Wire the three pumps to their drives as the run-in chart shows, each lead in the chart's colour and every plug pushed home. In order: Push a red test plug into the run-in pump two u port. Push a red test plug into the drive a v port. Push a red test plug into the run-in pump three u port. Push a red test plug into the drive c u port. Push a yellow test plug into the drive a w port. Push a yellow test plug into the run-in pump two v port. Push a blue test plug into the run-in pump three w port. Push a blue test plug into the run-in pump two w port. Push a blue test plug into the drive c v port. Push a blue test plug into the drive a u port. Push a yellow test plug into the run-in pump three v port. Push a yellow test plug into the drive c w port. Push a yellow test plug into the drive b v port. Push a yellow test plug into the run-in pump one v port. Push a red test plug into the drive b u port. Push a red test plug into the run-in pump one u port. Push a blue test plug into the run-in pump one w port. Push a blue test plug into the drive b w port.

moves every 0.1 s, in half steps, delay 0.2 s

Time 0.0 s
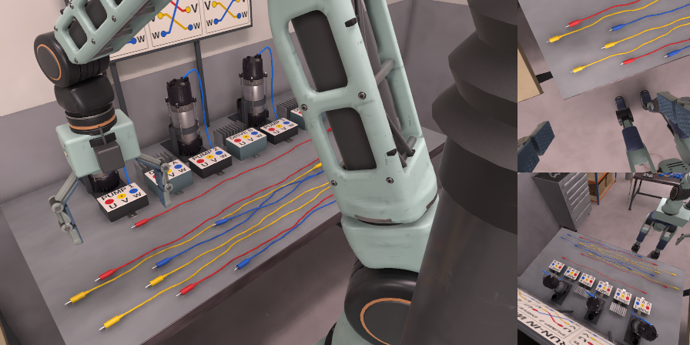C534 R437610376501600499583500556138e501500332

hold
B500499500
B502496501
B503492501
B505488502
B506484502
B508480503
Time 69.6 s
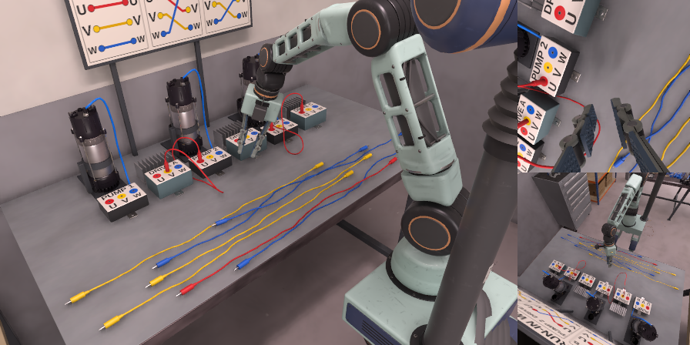C534 R483647490471595510594530484025e546544415

R411506405469516508500
R412508409468516506500
R414508407468518506500
R414508407471518508500e466514493
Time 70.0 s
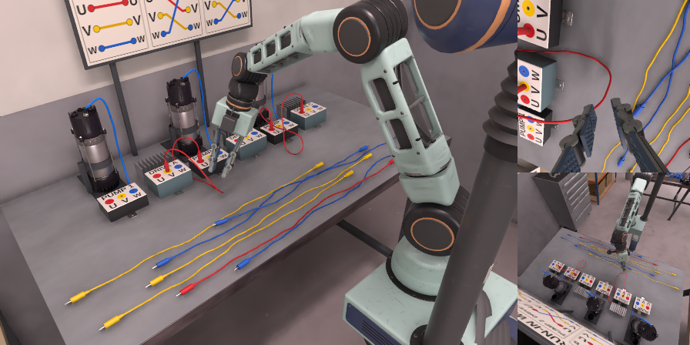C534 R464648470466594492589529465025e540546414

R416508406471516508500
R414508407469516508500
R414512409469518508500
R417516410471518508500
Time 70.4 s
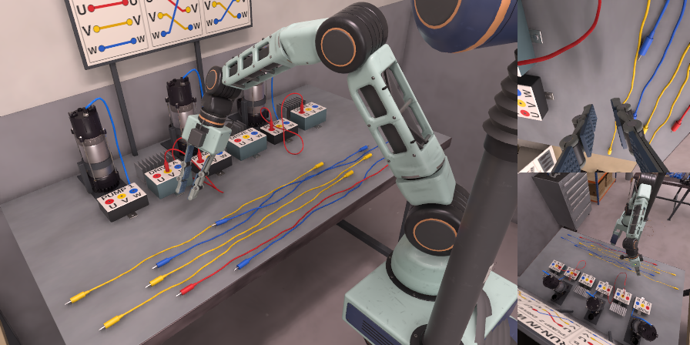C534 R446650449460589476582523448025e533549413

R416524408471516508500
R417532410471516508500
R420540413471518508500
R421546415473516509500
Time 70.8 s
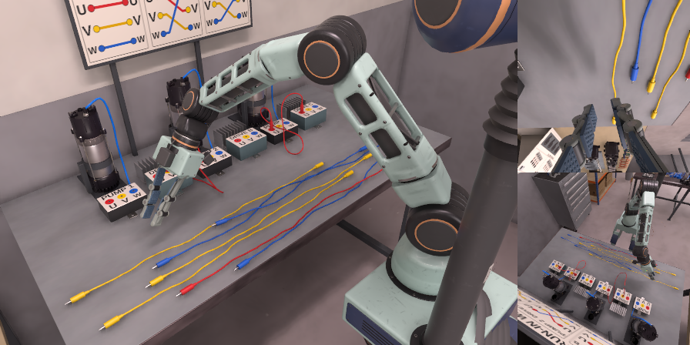C534 R427654429453580463574513434025e525554414

R427550421477514508500
R439546432485510505500
R457534453e469530489
R477518476
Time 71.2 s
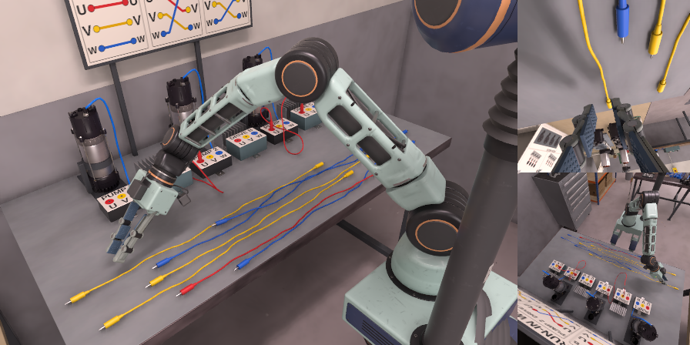C534 R410663410445569454565501424025e515563415

R492506494
hold
R501500502
hold
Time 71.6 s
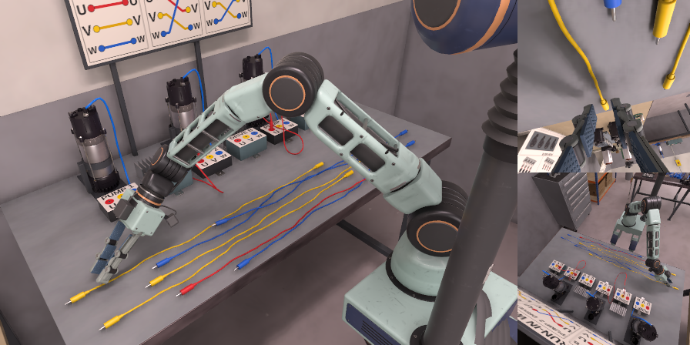C534 R404668404443568453564500423025e510567414

hold
R501500502
R501498502
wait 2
R499502498
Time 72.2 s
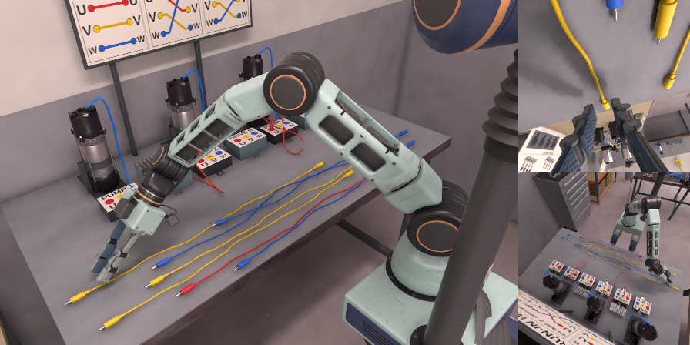C534 R404668404443567453564501423025e511567414

R485504488
R470506474
R456516464498500501500
R453524461
R466526474
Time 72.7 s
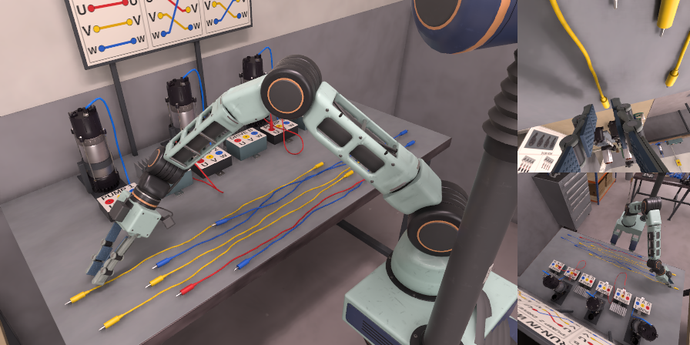C534 R401668402443568453564501423025e509569413

R485522488
R497516499
R500510500
R500506500
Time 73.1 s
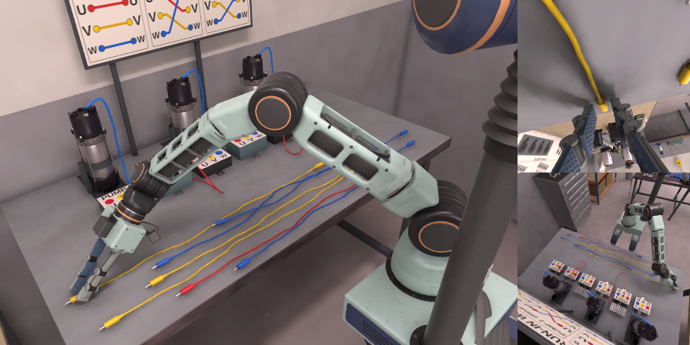C534 R394674396443567453564500423025e503575411

hold
R500506500500500500475
hold
hold
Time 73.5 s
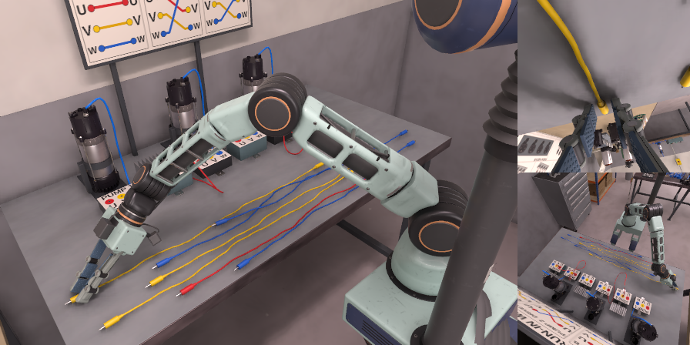C534 R394674396442567453564500423025e503576411

hold
hold
hold
hold
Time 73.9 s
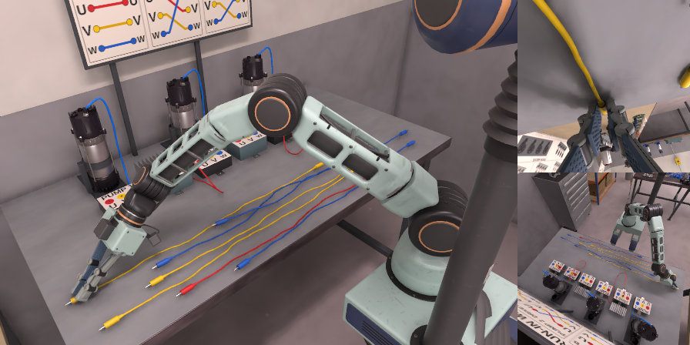C534 R394674395442566452564500423011e503576411

hold
R508476510502500499500
R520444521506498498500
R538414538515490499500
R553412552525482498500
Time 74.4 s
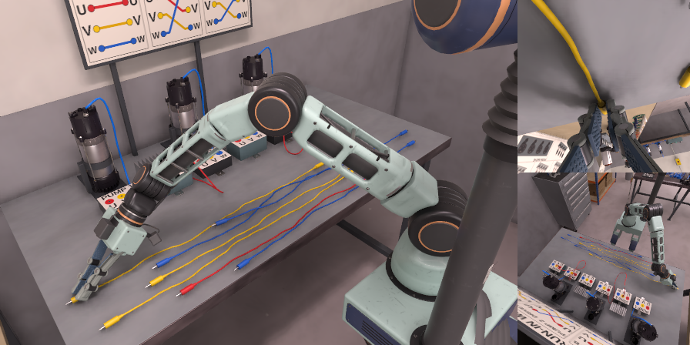C534 R395673396443567453564500423011e504574411

R569426572531476498500
R579452583535474497500
R584470594535472497500
R589478595536472494500
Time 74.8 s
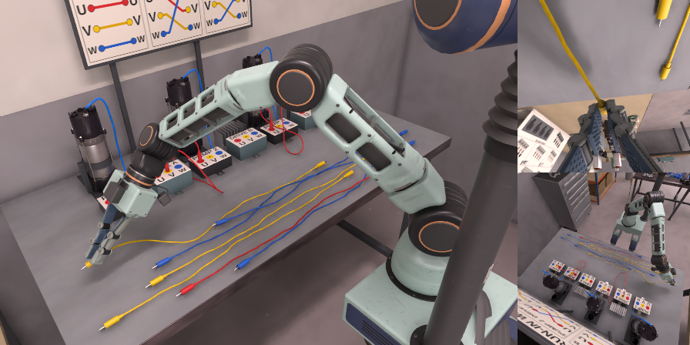C534 R406656407448574458572512432011e514561409

R591482594537472496500e540466495
R593482595539472495500
R593482593539472495500
R593482593539472495500
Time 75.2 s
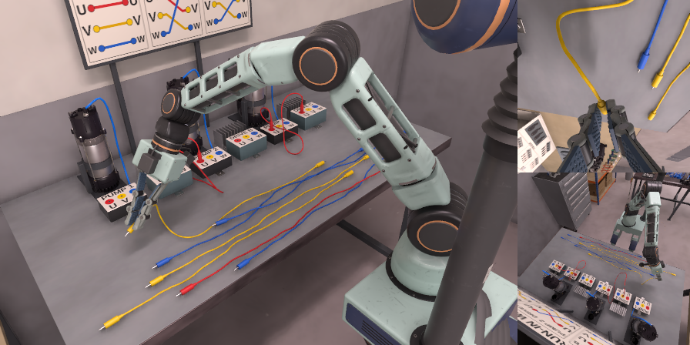C534 R424650427456584470584527453011e524553409

R594482593537472496500
R594484593537474496500
R594484591539474495500
R594484593539472497500
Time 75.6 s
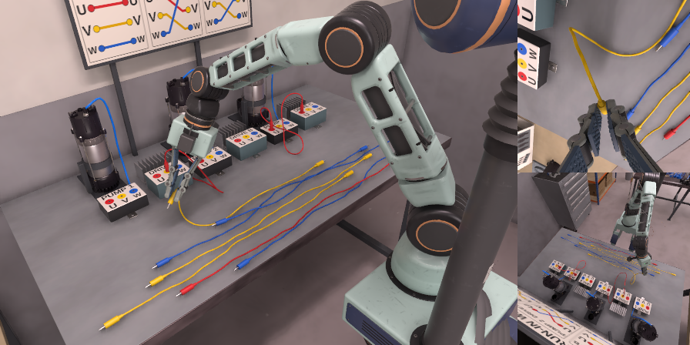C534 R444646447462591486591535480011e535546408

R596484590537472498500
R593486589537472496500
R586484591539474495500
R566482596539474495500
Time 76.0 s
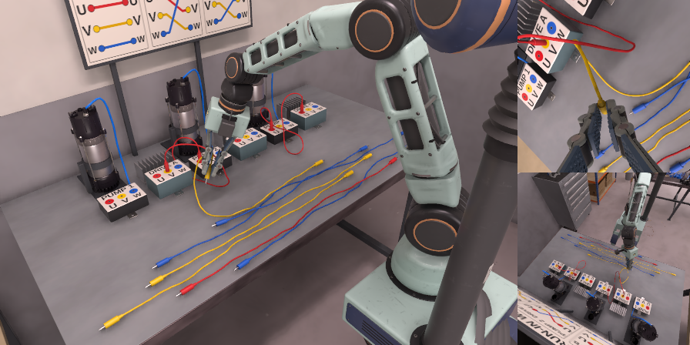C534 R464642467463593504593536509011e547541407

R500478582537474496500
R431474563537474496500
R388478536535476497500
R374480519536474501500
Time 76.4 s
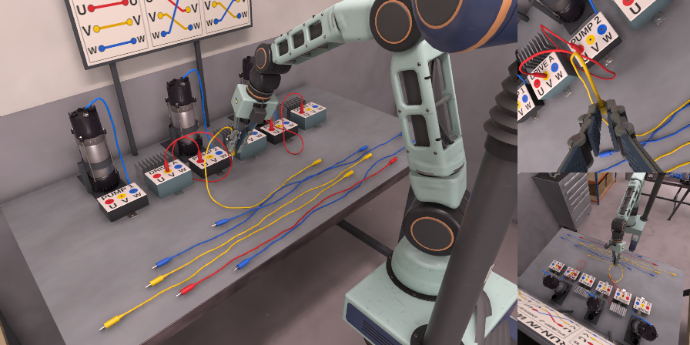C534 R476638486462590522589528537011e552540408

R368488517539474502500
R375504523536474501500
R394540531534476499500
R425574534530478501500
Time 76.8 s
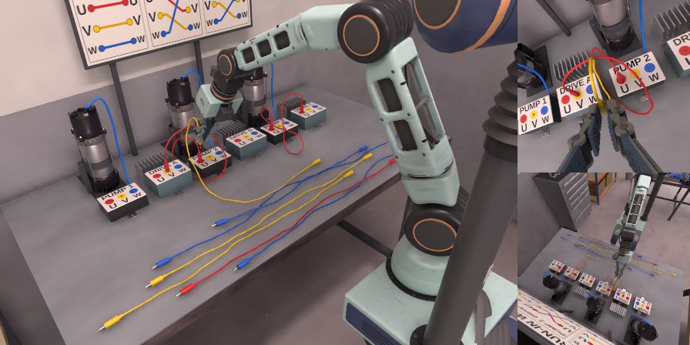C534 R451634493459583537580513559011e540545410

R460582520518486504500
R485576507
R496544499501500502500
hold
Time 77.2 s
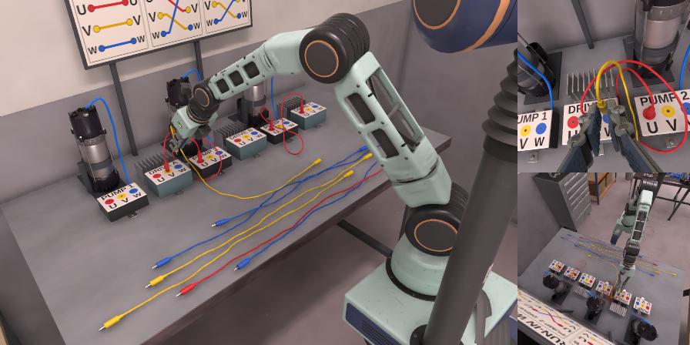C534 R435647500453575547570500572011e526554415

hold
hold
R499502498
hold
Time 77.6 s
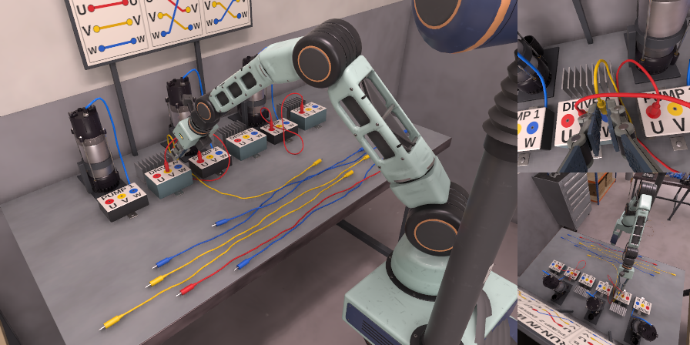C534 R435653500452574547570500572011e524555416

hold
hold
hold
R500504500502500499500
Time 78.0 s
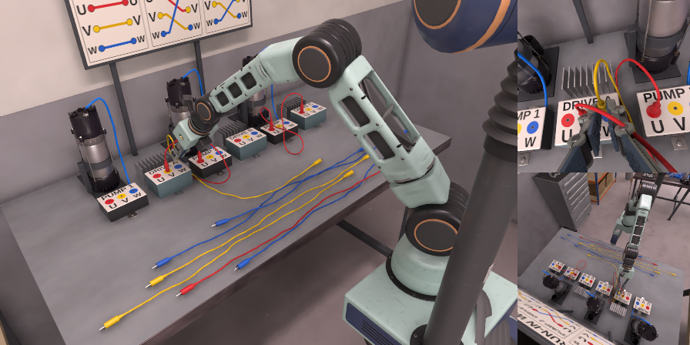C534 R435653499452574547570500572011e524555416

R500510500
R500512500503500501500
R501512502
R501510502
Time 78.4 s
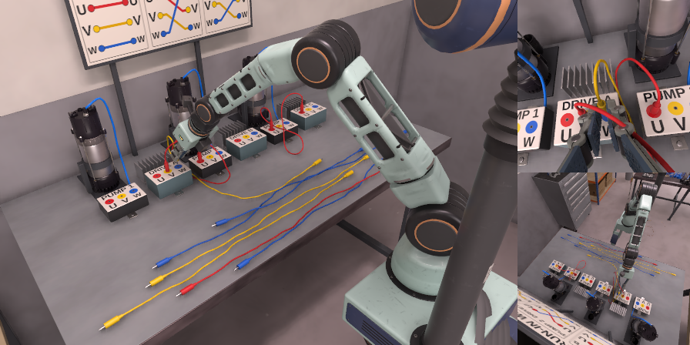C534 R434654499452574547570499572011e524556416

R500512500
R500512500
R500510500
R500512500
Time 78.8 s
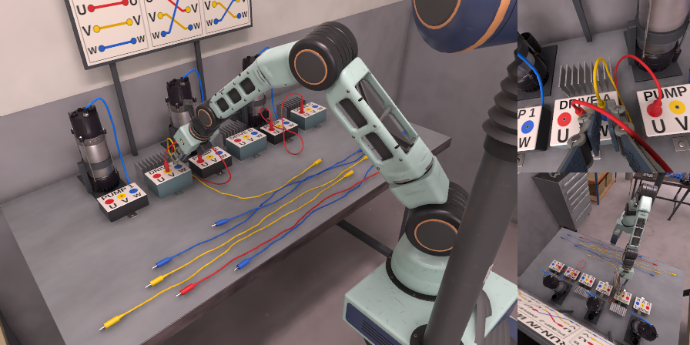C534 R434656500452573548570499572011e523557416

R500516500
R501518497
R501520497
R501522497
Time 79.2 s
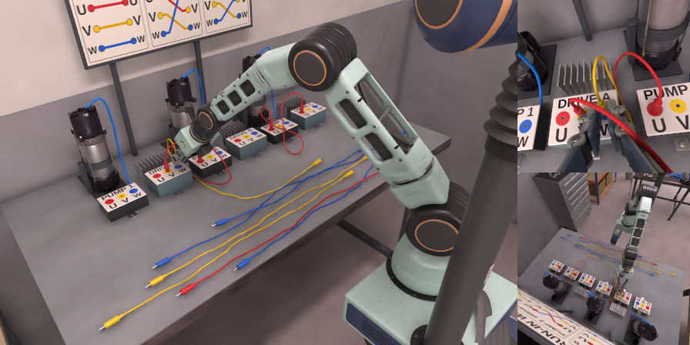C534 R435657500451573548570499571011e522557416

R501524497
R503528497
R503532497
R503536497
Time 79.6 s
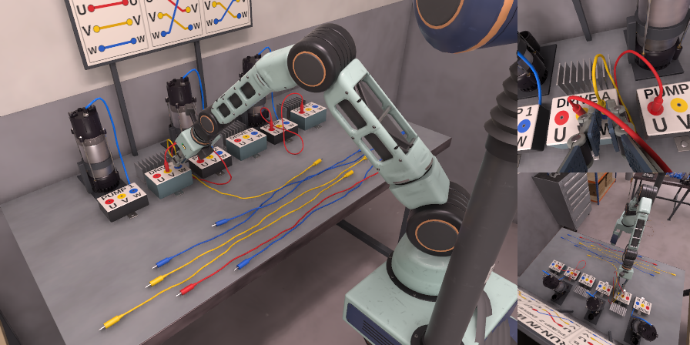C534 R435658499451572549570499571011e522557416

R505540496
R505540496
R506542494
R506546494
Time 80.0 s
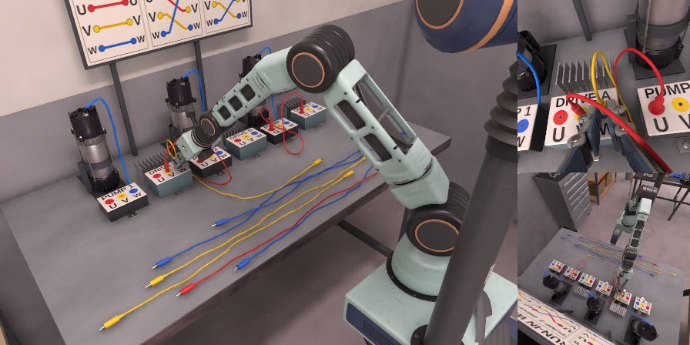C534 R435660500450571550570499572011e521558417

R508552493
R508556493
R508560493
R508558493
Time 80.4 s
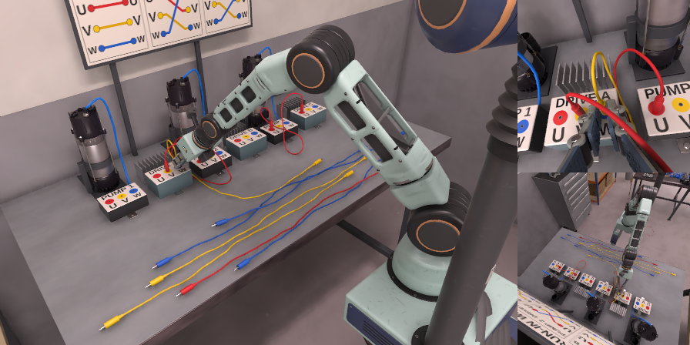C534 R435660500449569551570499571011e521558417

R508560493
R497506503499500498500
hold
hold
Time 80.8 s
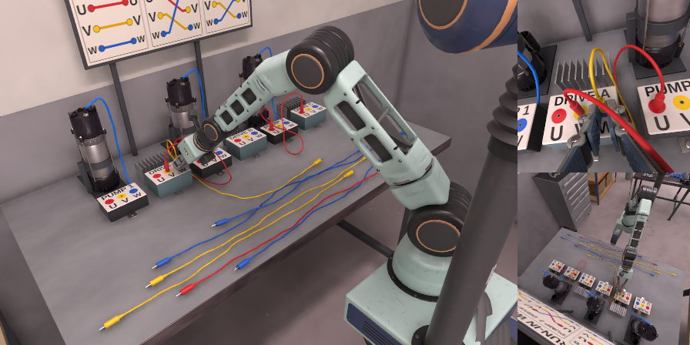C534 R435661499448569551570500571011e521559417

hold
hold
hold
R498502501
hold
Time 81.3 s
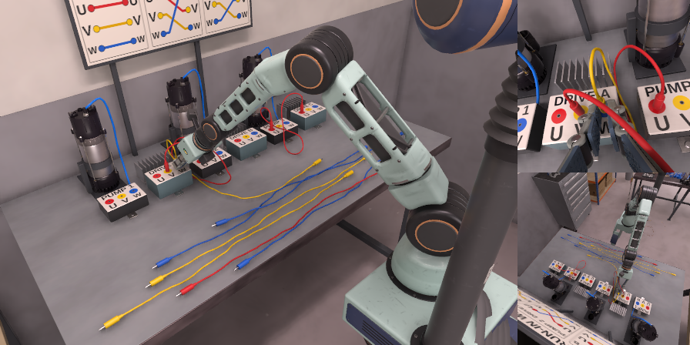C534 R435661499449570551570499571011e521558417

hold
hold
R500500500
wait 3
R500500500500500500511
hold
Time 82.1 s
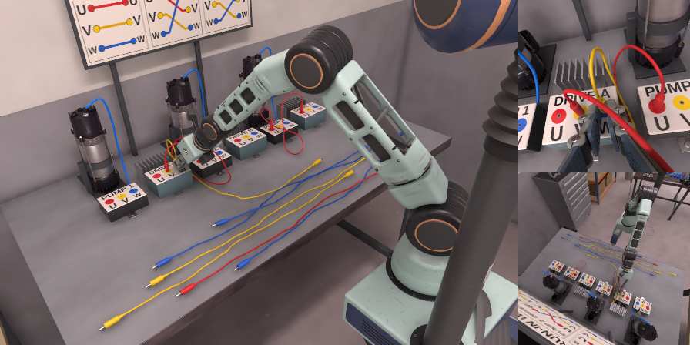C534 R435661499449570551570499571011e521558416

hold
hold
R501500497
R518492484
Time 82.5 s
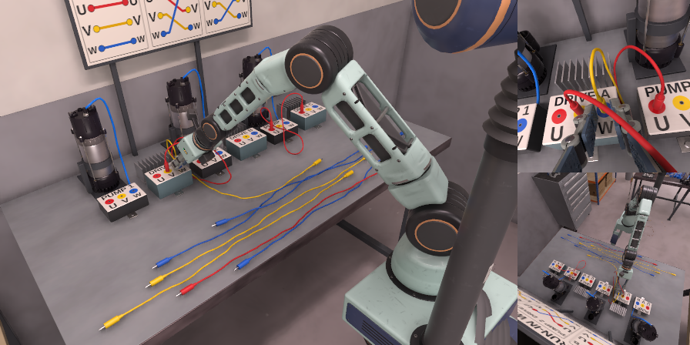C534 R435661499449570551570499571022e521558416

R539478466499498498500
R564460459500492487503
R585452463499484471500
R584458480497476461500
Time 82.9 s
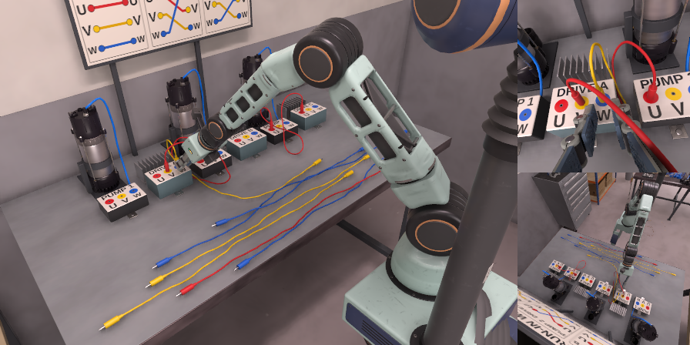C534 R440658494449570550569498572022e524554414

R577466497497472454500
R573476509498472450503
R571478510498470450500
R574484513496470451500
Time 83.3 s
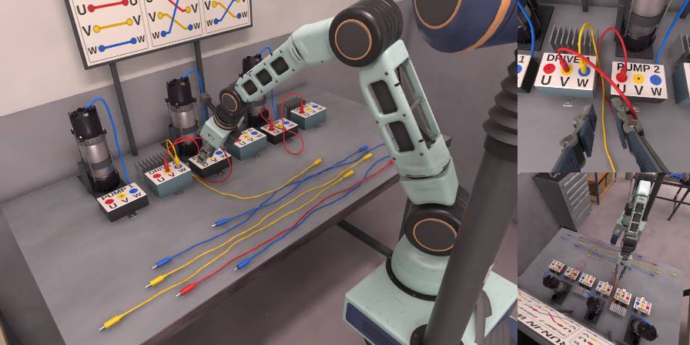C534 R458649491463583541552481583025e538545411

R575490515496472451500
R573498518498472450500
R572504518498470450500
R570508521498470450500
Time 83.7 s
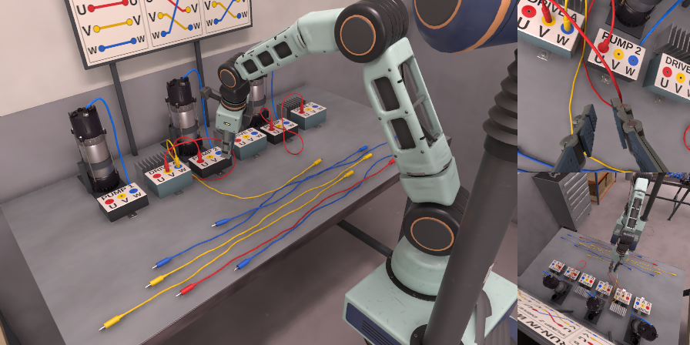C534 R473646494487593534523470592025e541545414

R569512523499472452500
R566518522499472452500
R568524521499472452500
R565526523499472452500
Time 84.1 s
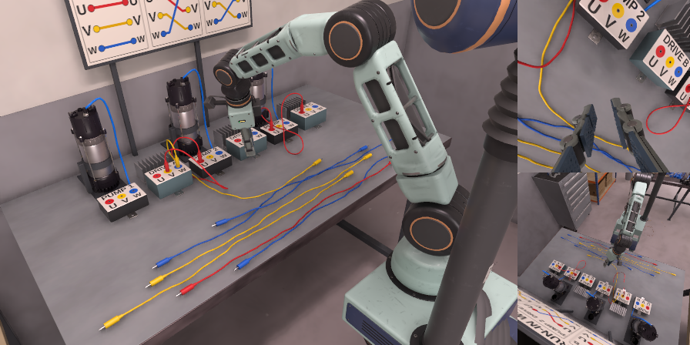C534 R489648498513594533491468594025e538548417

R566530522499472452500
R563534519499472452500
R565536518499472452500
R568540521499472452500
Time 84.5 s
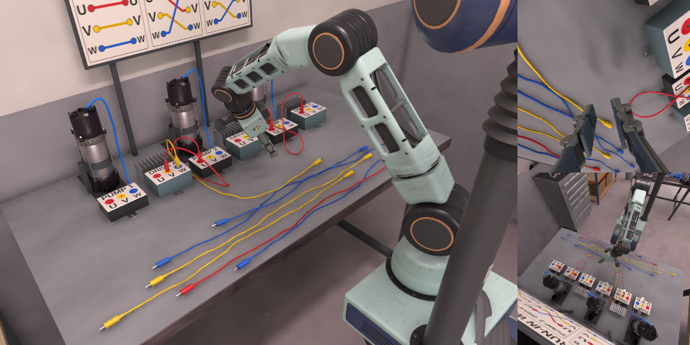C534 R503654503538585537461479590025e532552421

R575546521499472454500
R572546520500480468500
R563540519499490484500
R540524512500496494500
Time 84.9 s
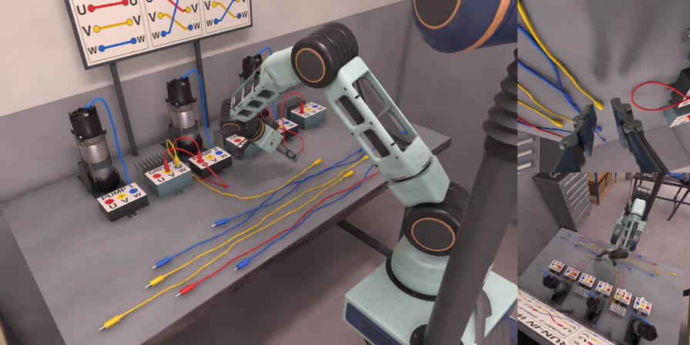C534 R518663507556569545439497579025e524558423

hold
hold
R500500500
R503500501
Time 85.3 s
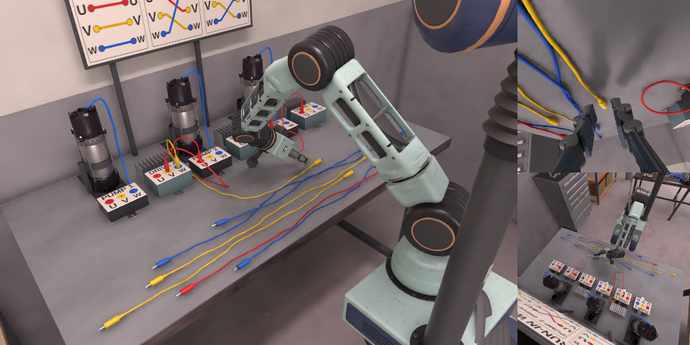C534 R525667509558567547437500577025e523560424

R516504509500498500500
R532508521500496500500
R548518530498492501500
R553524533498488501500
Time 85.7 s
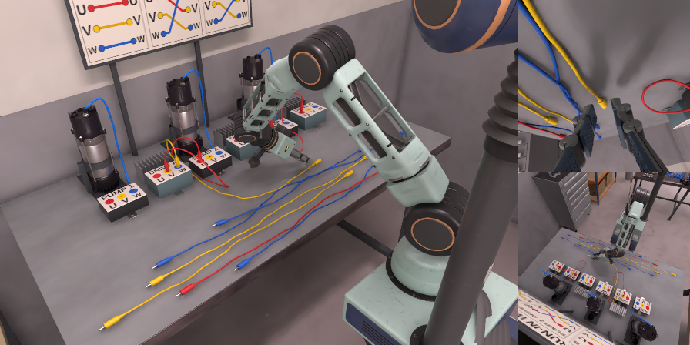C534 R528668511557567548436500577025e524560425

R540528525500492500500
R518526511
R503518503
R501510502
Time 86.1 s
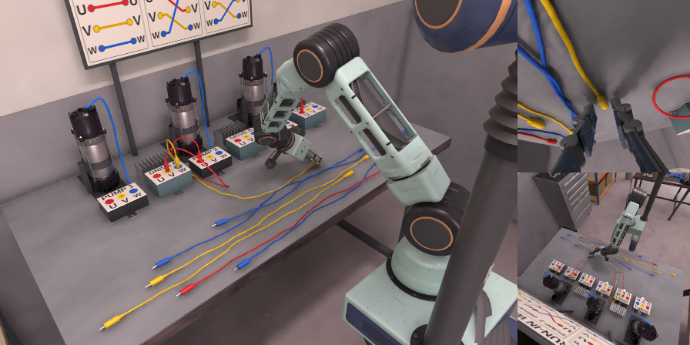C534 R537673516554567550431501573025e526560428

R500508500500498500497
hold
R501508502501500502490
R499508503501500502490
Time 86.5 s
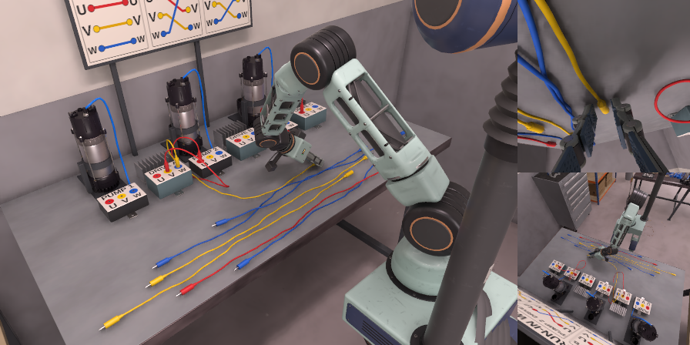C534 R537674516554567551431501572022e525561429

R497506503499500503482
hold
R496506501
hold
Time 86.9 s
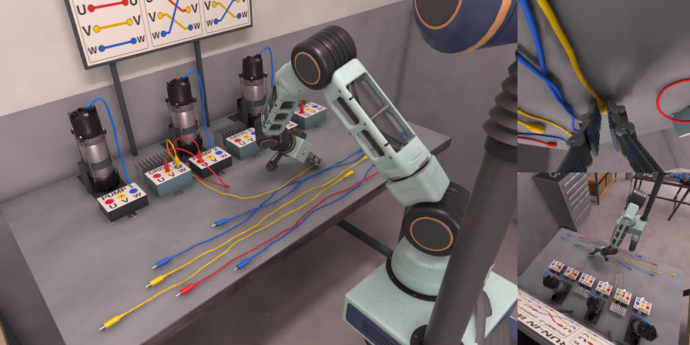C534 R537674516554567550432500573012e525561429

R496506501500498500500
hold
hold
R488478496501500504500
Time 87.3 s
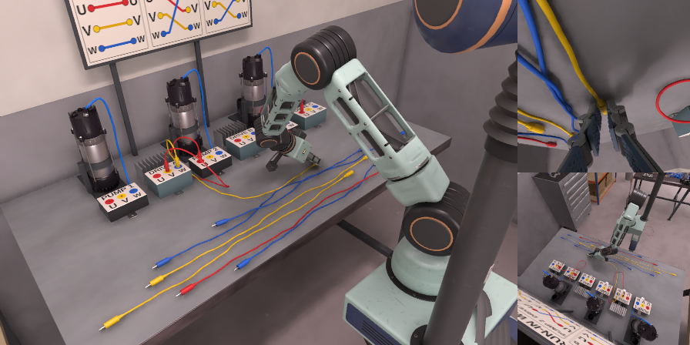C534 R537674516555567551431501573011e525562429

R477448487500504506500
R462420475499514517500
R444414466500522532500
R429426458500528538500
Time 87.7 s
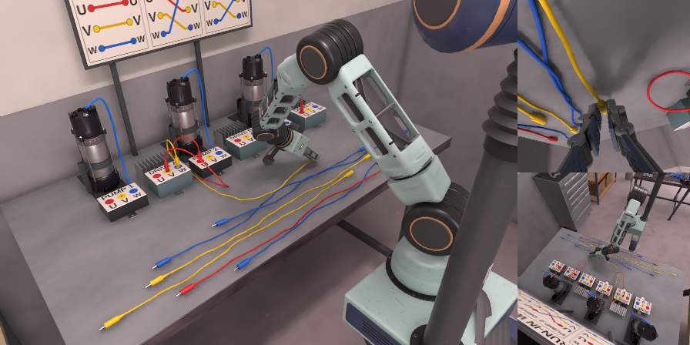C534 R534667514553569550433498574011e527558426

R419448453501530540500
R410466452501532542500
R409476448501530542500
R408482446500530544500
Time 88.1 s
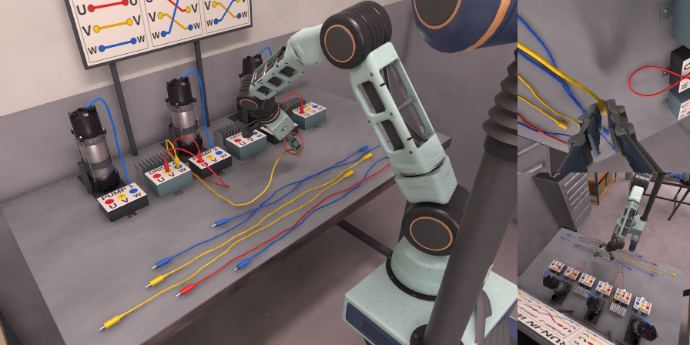C534 R518653506541581542452480586011e536549420

R413482447500530544500
R413482449500530544500
R415484448501530542500
R414484446501530542500
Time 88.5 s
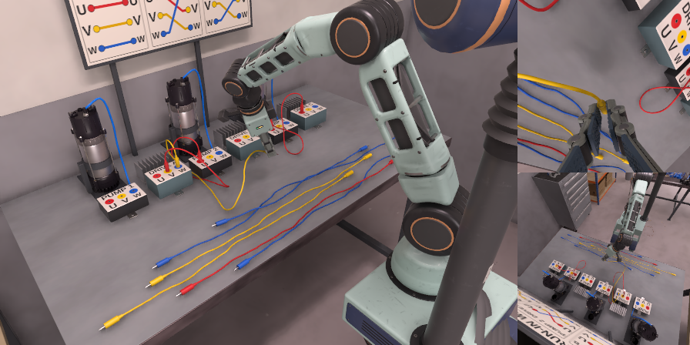C534 R499649494522591535482468593011e540546415

R415484448499530542500
R413482462500528544500
R411482481502528544500
R420478520501530542500
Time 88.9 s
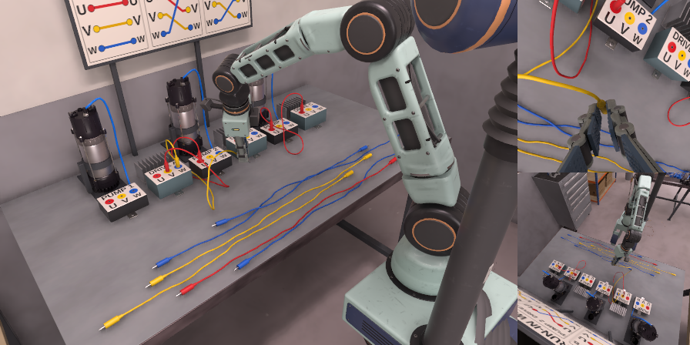C534 R480645483500594534514467593011e542543410

R434474560500530544500e487508513
R456476589500528544500e493510523
R472480600504528543500e499510534
R479490606504530543500
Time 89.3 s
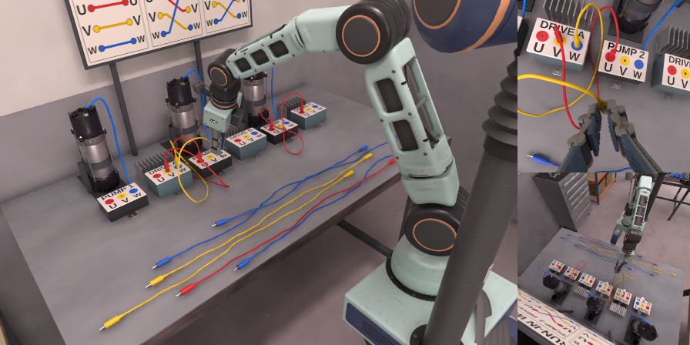C534 R464641490479591537544475586011e541544410

R477508601504530543500
R477544584503528541500
R481574561503524535500
R490582533503514520500
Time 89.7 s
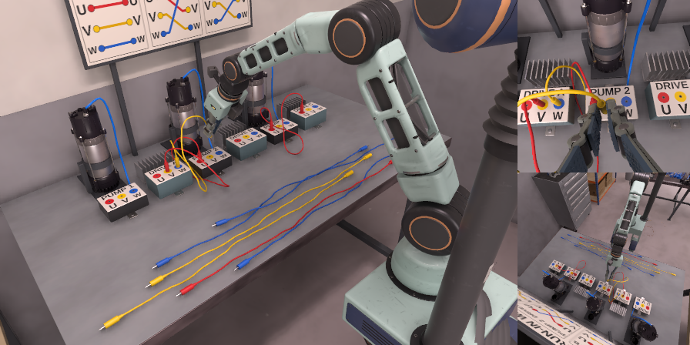C534 R458640511461580545568492573011e539547418

R499572511503504508500
R503544501
hold
hold
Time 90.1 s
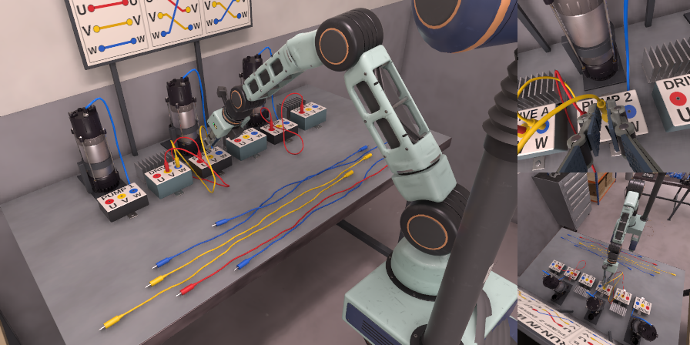C534 R456656517455574550574500567011e536553427

hold
hold
hold
hold
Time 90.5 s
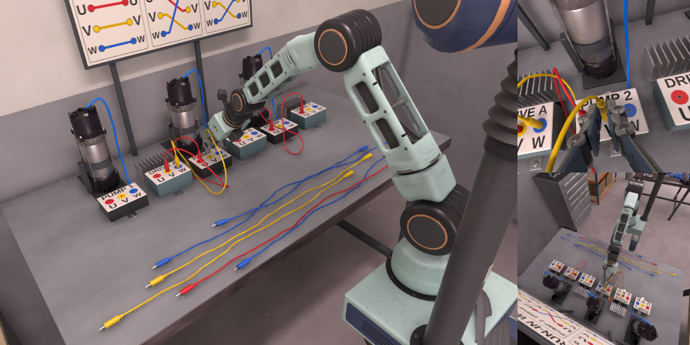C534 R456657517455574550574500567011e535554428

R503504501498500501500
R503508501497500505500
R501512502
R501512502
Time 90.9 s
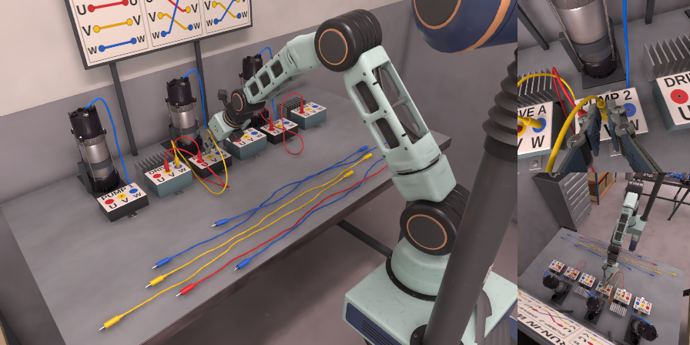C534 R457657517455574549574501567011e535554428

R500510500
R500510500
R500510500
R500512500
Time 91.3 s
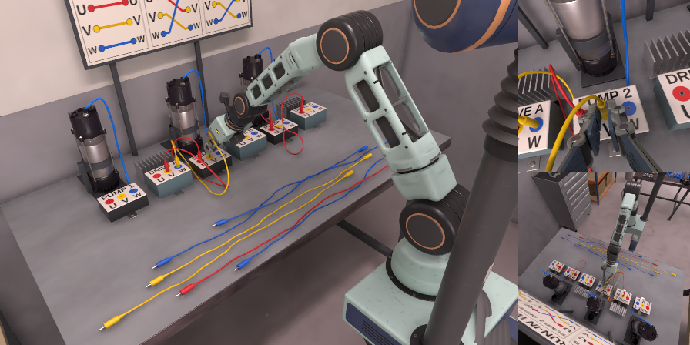C534 R457660517453574549574503567011e537555431

R502514499
R502516499
R501518497
R503518497
